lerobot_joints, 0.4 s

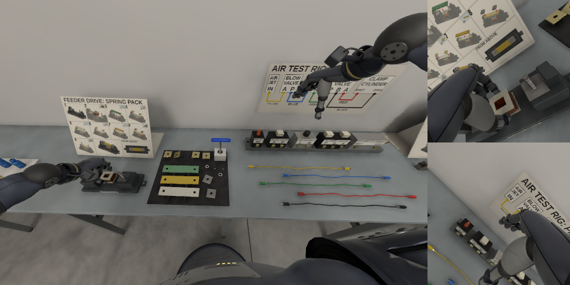R joints 2 111 11 117 95 -60 34, 468 -380 357, 0 0 -100, 100 0 0, 96, tips 15 -12 123, 21 106 124, 4 106 125, -13 107 122, -28 104 102. L joints 62 79 -85 106 59 -34 31, 505 386 67, 1 -2 -100, -98 19 -1, 22, tips 15 -22 125, 15 -71 125, 6 -45 63, -10 -43 56, -22 -41 51. Torso joints 767. Base. Camera 128 -14 620, 65 -12 -75, -18 -98 0
{"right_j1.pos": 2.5, "right_j2.pos": 111.2, "right_j3.pos": 10.9, "right_j4.pos": 117.4, "right_j5.pos": 95.1, "right_j6.pos": -59.9, "right_j7.pos": 34.4, "right_grip.pos": 100, "right_thumb_x.pos": 15.0, "right_thumb_y.pos": -12.1, "right_thumb_z.pos": 123.1, "right_index_x.pos": 21.1, "right_index_y.pos": 105.7, "right_index_z.pos": 124.2, "right_middle_x.pos": 4.0, "right_middle_y.pos": 106.3, "right_middle_z.pos": 125.3, "right_ring_x.pos": -12.5, "right_ring_y.pos": 106.7, "right_ring_z.pos": 121.6, "right_little_x.pos": -28.1, "right_little_y.pos": 104.4, "right_little_z.pos": 102.2, "left_j1.pos": 61.5, "left_j2.pos": 79.4, "left_j3.pos": -85.3, "left_j4.pos": 106.3, "left_j5.pos": 59.3, "left_j6.pos": -34.4, "left_j7.pos": 30.6, "left_grip.pos": 23, "left_thumb_x.pos": 14.8, "left_thumb_y.pos": -21.6, "left_thumb_z.pos": 124.8, "left_index_x.pos": 14.7, "left_index_y.pos": -71.4, "left_index_z.pos": 125.1, "left_middle_x.pos": 6.3, "left_middle_y.pos": -45.4, "left_middle_z.pos": 62.8, "left_ring_x.pos": -10.0, "left_ring_y.pos": -43.1, "left_ring_z.pos": 55.7, "left_little_x.pos": -21.8, "left_little_y.pos": -41.5, "left_little_z.pos": 51.0, "t1.pos": 767.2, "forward.pos": 0.0, "left.pos": 0.0, "turn_left.pos": 0.0}

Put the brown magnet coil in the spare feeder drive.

{"right_j1.pos": 2.5, "right_j2.pos": 111.2, "right_j3.pos": 10.9, "right_j4.pos": 117.4, "right_j5.pos": 95.1, "right_j6.pos": -60.0, "right_j7.pos": 34.4, "right_grip.pos": 100, "right_thumb_x.pos": 14.9, "right_thumb_y.pos": -12.0, "right_thumb_z.pos": 123.1, "right_index_x.pos": 21.1, "right_index_y.pos": 105.6, "right_index_z.pos": 124.2, "right_middle_x.pos": 3.9, "right_middle_y.pos": 106.3, "right_middle_z.pos": 125.3, "right_ring_x.pos": -12.6, "right_ring_y.pos": 106.7, "right_ring_z.pos": 121.6, "right_little_x.pos": -28.2, "right_little_y.pos": 104.3, "right_little_z.pos": 102.2, "left_j1.pos": 60.2, "left_j2.pos": 78.7, "left_j3.pos": -85.6, "left_j4.pos": 105.3, "left_j5.pos": 57.8, "left_j6.pos": -32.9, "left_j7.pos": 31.6, "left_grip.pos": 7, "left_thumb_x.pos": 16.0, "left_thumb_y.pos": -36.2, "left_thumb_z.pos": 122.1, "left_index_x.pos": 16.6, "left_index_y.pos": -56.9, "left_index_z.pos": 122.0, "left_middle_x.pos": 6.4, "left_middle_y.pos": -45.4, "left_middle_z.pos": 62.7, "left_ring_x.pos": -10.2, "left_ring_y.pos": -43.3, "left_ring_z.pos": 55.5, "left_little_x.pos": -21.3, "left_little_y.pos": -41.0, "left_little_z.pos": 51.6, "t1.pos": 767.3, "forward.pos": 0.0, "left.pos": 0.0, "turn_left.pos": 0.0}
